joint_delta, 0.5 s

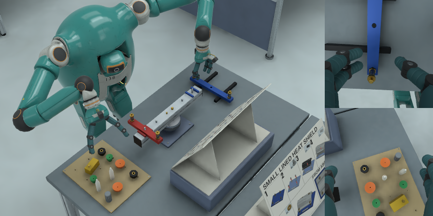R joints 54 68 -12 124 -124 102 -33, 511 -324 230, 64 -11 -76, -18 -98 -1, 126, tips 0 -75 146, 12 74 147, -12 74 147. L joints 74 90 -61 122 -87 82 -34, 392 321 95, 4 0 -100, 9 -100 0, 49, tips 0 34 146, 12 -33 147, -12 -33 147. Torso joints 469. Base. Camera 1474 -882 1560, -52 45 -73, 68 74 -3

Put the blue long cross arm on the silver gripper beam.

R501500499500500501500500t500500500i500500500m500500500 L487499492474507503468501t500500500i500500500m500500500 B500500500
